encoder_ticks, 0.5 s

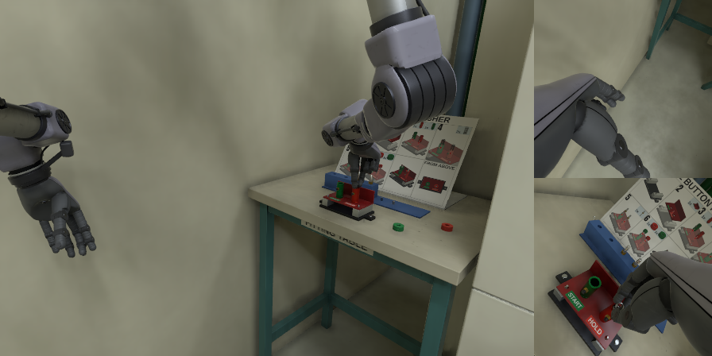R joints -17 17 92 -12 -48 52, 366 -437 955, 0 0 -100, 80 -60 0, 6, tips 15 35 124, 21 56 126, 5 54 125, -12 42 57, -28 40 53. L joints -39 6 114 21 -70 8, 129 230 934, -52 -32 -79, -84 1 54, 96, tips 15 12 123, 26 -105 124, 5 -106 125, -16 -106 122, -40 -102 103. Torso joints 730. Base. Camera -488 -38 1253, 94 -15 -30, -16 -99 1
1857,2246,3091,1908,1504,2644,6,15,35,124,21,56,126,5,54,125,-12,42,57,-28,40,53,1609,2114,3344,2285,1252,2136,96,15,12,123,26,-105,124,5,-106,125,-16,-106,122,-40,-102,103,730,0,0,2048

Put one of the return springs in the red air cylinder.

1857,2246,3091,1908,1504,2644,13,15,30,124,21,60,126,5,59,125,-12,42,57,-27,40,52,1609,2115,3344,2286,1252,2136,96,15,12,123,26,-105,124,5,-106,125,-16,-106,122,-40,-102,103,730,0,0,2048
